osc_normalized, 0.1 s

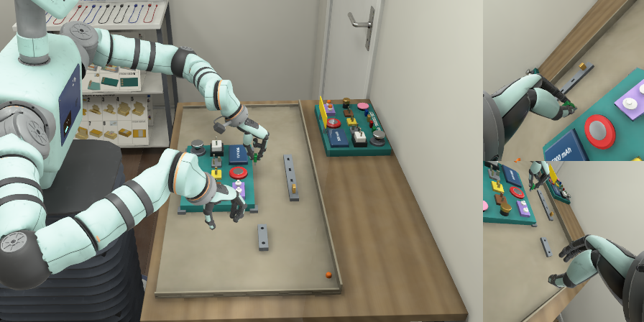R 483 -288 948, 0 0 -100, 85 52 0, 39, tips 12 14 105, 18 65 106, 4 65 105. L 567 31 883, -2 -4 -100, -100 0 2, 0, tips 12 -30 104, 14 -46 106, 6 -38 53. Base. Camera 514 -1069 1670, 1 81 -59, 100 -2 -1

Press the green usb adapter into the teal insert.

[0.000, 0.000, 0.000, 0.000, 0.000, 0.000, 0.04, 0.000, 0.000, 0.000, 0.000, 0.000, 0.000, 0.000, 0.000, 0.000, -0.125, 0.037, 0.028, -0.011, 0.011, -0.005, 1.00, 0.000, 0.000, 0.000, 0.000, 0.000, 0.000, 0.000, 0.000, 0.000, 0.000, 0.000, 0.000]
